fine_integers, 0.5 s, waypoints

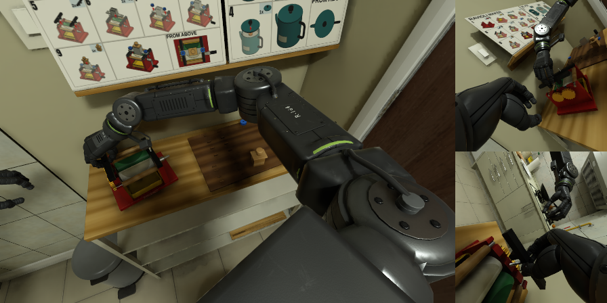R 593 16 154, 32 14 -94, -2 99 14, 11, tips 13 27 104, 18 50 105, 3 51 106, -10 47 102, -23 47 92. L 568 184 199, 23 -39 -89, -45 77 -46, 20, tips 12 -23 104, 18 -56 105, 3 -55 105, -10 -56 102, -23 -58 92. Base. Head -38 50. Camera 116 -47 600, 51 -40 -76, -62 -79 0
59308,1639,15433,14,28042,2089,1080,1297,2712,10435,1793,5048,10550,343,5056,10570,-1049,4681,10157,-2323,4657,9163,56844,18428,19905,-7744,28335,-6811,1982,1220,-2296,10413,1767,-5552,10541,337,-5525,10483,-1048,-5639,10221,-2302,-5778,9186,0,0,0,-6635,8675

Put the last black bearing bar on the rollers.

59332,1629,13957,-282,27997,1870,0,1295,4302,9845,1672,3953,10156,319,4509,10355,-1061,4552,10142,-2327,4713,9179,56855,18465,19891,-7749,28309,-6853,2008,1270,-2269,10374,1764,-5568,10464,337,-5595,10540,-1050,-5715,10228,-2304,-5853,9162,-44,15,0,-6619,8672
